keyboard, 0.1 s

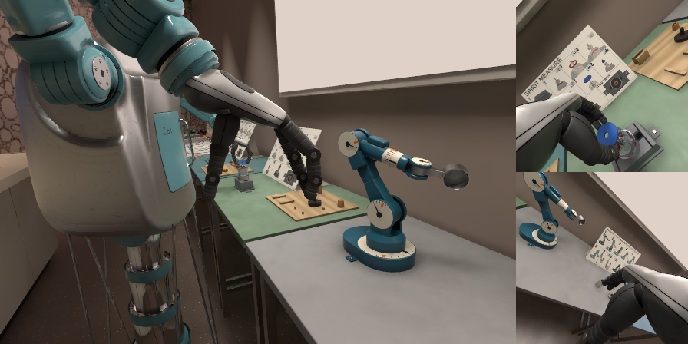R -7 101 341, 0 100 0, 100 0 -2, 96, tips 15 -12 123, 21 106 124, 4 106 125. L -97 278 1420, 0 100 0, -94 0 -33, 41, tips 15 -18 124, 21 -74 125, 4 -74 126. Base. Camera 1264, -2 23 97, 100 7 0

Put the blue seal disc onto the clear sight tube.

L> f3 x15
